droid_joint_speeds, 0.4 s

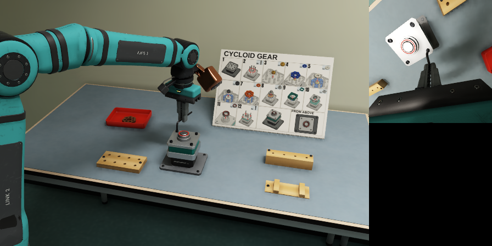R joints 35 8 99 0 73 -11, 610 -377 135, 0 0 -100, 40 92 0, 4. Camera -499 -557 749, 86 14 -49, 15 -99 -1

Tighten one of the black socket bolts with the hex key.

[0.02, 0.00, 0.00, 0.01, 0.00, 0.21, 1.00]
